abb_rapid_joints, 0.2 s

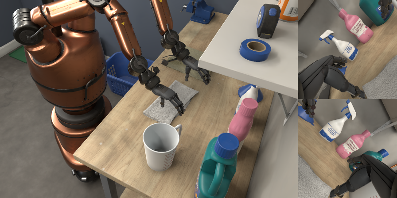R joints -45 81 -64 93 -23 -22 70, 661 -107 973, 33 -4 -94, 94 -12 33, 81, tips 13 -10 103, 18 88 105, 4 89 105, -11 90 102. L joints 11 61 20 85 -147 27 114, 687 94 972, 32 -4 -95, -94 11 -33, 81, tips 13 11 103, 18 -89 104, 3 -90 106, -11 -90 103. Torso joints 199. Camera 892 -740 1705, -33 62 -72, 88 48 1
T_ROB_R: MoveAbsJ [-45.3,81.4,-64.4,92.7,-22.6,-21.9,70.3], vmax, fine, tool0;
T_ROB_R: g_MoveTo 80.6;
T_ROB_R: Set_thumb [12.7,-10.3,103.0];
T_ROB_R: Set_index [17.7,87.6,104.8];
T_ROB_R: Set_middle [3.6,89.4,105.1];
T_ROB_R: Set_ring [-10.6,89.8,102.0];
T_ROB_L: MoveAbsJ [10.9,60.7,20.0,85.3,-146.5,26.7,113.9], vmax, fine, tool0;
T_ROB_L: g_MoveTo 80.6;
T_ROB_L: Set_thumb [12.9,10.9,103.1];
T_ROB_L: Set_index [17.6,-89.5,103.8];
T_ROB_L: Set_middle [3.1,-90.0,105.6];
T_ROB_L: Set_ring [-11.0,-89.6,102.6];
Set_torso [198.6];

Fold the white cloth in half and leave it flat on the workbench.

T_ROB_R: MoveAbsJ [-47.8,68.7,-59.7,99.3,-33.1,-16.1,69.5], vmax, fine, tool0;
T_ROB_R: Set_thumb [12.6,-10.8,103.1];
T_ROB_R: Set_index [17.9,89.4,104.8];
T_ROB_R: Set_middle [3.6,89.8,105.2];
T_ROB_R: Set_ring [-10.3,89.6,102.0];
T_ROB_L: MoveAbsJ [4.2,50.7,12.2,92.1,-130.7,21.4,107.7], vmax, fine, tool0;
T_ROB_L: Set_thumb [12.9,11.7,103.4];
T_ROB_L: Set_index [17.5,-89.9,104.0];
T_ROB_L: Set_middle [3.2,-90.7,104.8];
T_ROB_L: Set_ring [-11.0,-89.7,102.6];
